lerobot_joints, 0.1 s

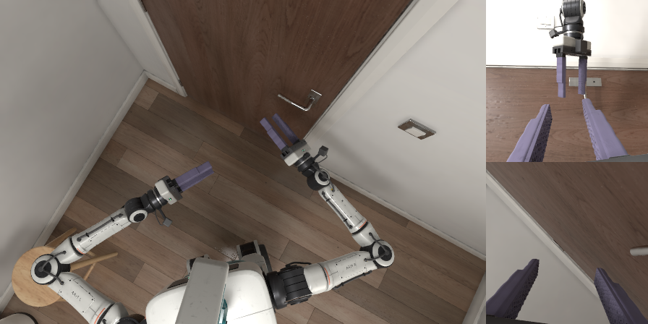R joints -15 69 5 118 0 -3 -61, 563 -331 347, 93 37 -1, 23 -58 -78, 80. L joints 81 44 -90 118 113 -2 68, 453 -86 387, 26 -96 -8, -19 3 -98, 45. Torso joints 379. Camera 285 -158 1516, 14 -4 -99, -27 -96 0
{"right_j1.pos": -14.7, "right_j2.pos": 69.1, "right_j3.pos": 5.3, "right_j4.pos": 117.8, "right_j5.pos": -0.2, "right_j6.pos": -2.6, "right_j7.pos": -61.1, "right_grip.pos": 62, "left_j1.pos": 80.8, "left_j2.pos": 44.4, "left_j3.pos": -90.1, "left_j4.pos": 117.8, "left_j5.pos": 113.4, "left_j6.pos": -2.2, "left_j7.pos": 67.6, "left_grip.pos": 35, "t1.pos": 378.9}

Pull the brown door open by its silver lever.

{"right_j1.pos": -11.8, "right_j2.pos": 58.8, "right_j3.pos": 4.5, "right_j4.pos": 121.1, "right_j5.pos": 3.1, "right_j6.pos": -19.8, "right_j7.pos": -56.1, "right_grip.pos": 62, "left_j1.pos": 81.8, "left_j2.pos": 42.0, "left_j3.pos": -102.2, "left_j4.pos": 117.3, "left_j5.pos": 115.8, "left_j6.pos": 16.1, "left_j7.pos": 62.1, "left_grip.pos": 35, "t1.pos": 379.0}
